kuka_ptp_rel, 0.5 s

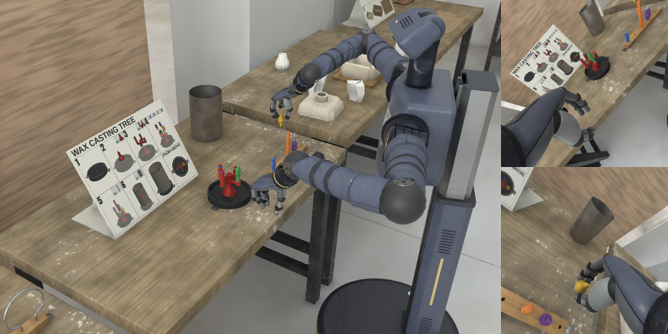R joints 100 66 -105 127 -127 78 -94, 492 -279 940, -1 0 -100, 95 -32 -1, 18, tips 15 28 124, 24 61 126, 6 61 125, -10 43 56, -22 42 51. L joints 11 101 -17 132 90 -42 7, 405 301 963, 1 0 -100, -82 57 -1, 30, tips 15 -24 124, 24 -69 126, 6 -70 125, -10 -41 66, -21 -39 60. Torso joints 657. Base. Camera 160 1525 1887, 20 -82 -54, -97 -24 0

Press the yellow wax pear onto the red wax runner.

R: PTP_REL {A1 0.92, A2 -16.44, A3 2.27, A4 -8.16, A5 5.18, A6 4.62, A7 6.64}
R: GRIP(3.4)
R: SET_thumb({thumb_x 0.0, thumb_y 1.2, thumb_z 0.0})
L: PTP_REL {A1 0.15, A2 0.12, A3 0.28, A4 0.11, A5 0.26, A6 -0.26, A7 0.09}
L: GRIP(30.3)
SET_torso({t1 -1.9})
